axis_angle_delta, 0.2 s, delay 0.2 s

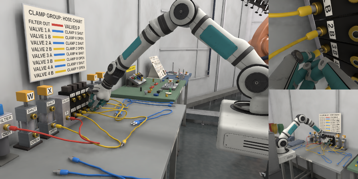R 789 -40 63, 55 8 -83, 39 -90 17, 15, tips 0 -7 145, -20 7 93, 16 21 146, -13 0 150, 12 4 124. Base. Camera 160 806 393, 40 -89 -22, -91 -41 1

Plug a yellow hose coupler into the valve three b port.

position: 0.5 -0.1 -0.2; rotation: -0.07 -0.88 -0.46 0.5; gripper: 1.0; thumb: 0.0 0.5 -0.5; index: 0.0 0.0 0.1; middle: 0.0 0.0 0.0; ring: 0.5 -0.8 -0.4; little: 0.0 0.0 0.0
base: 0.0 0.0 0.0
